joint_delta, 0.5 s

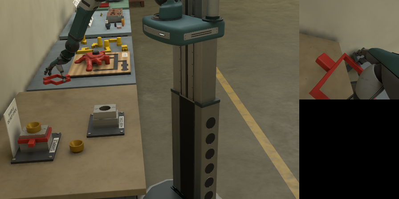R joints 58 84 66 -9 13, 439 -566 100, 14 2 -99, 37 -93 3, 96, tips 15 -16 119, 24 133 107, 4 115 123. Torso joints 952. Base. Camera 984 1389 831, -46 -79 -41, -85 52 -4

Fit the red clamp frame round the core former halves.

R453349806348496500t500520506i500500500m501479503 B500500500
